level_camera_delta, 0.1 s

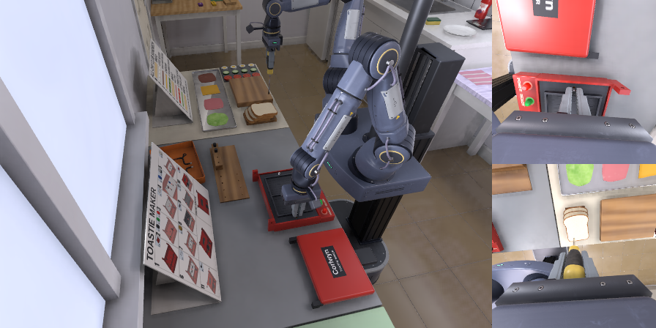R 96 581 1238, 0 100 0, -20 0 98, 29. L 162 804 621, 0 100 1, -98 0 -20, 8. Base. Camera 1691, -1 69 73, 100 1 0

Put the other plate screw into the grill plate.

R500500500500500500471 L500501499500500500497 B500500500
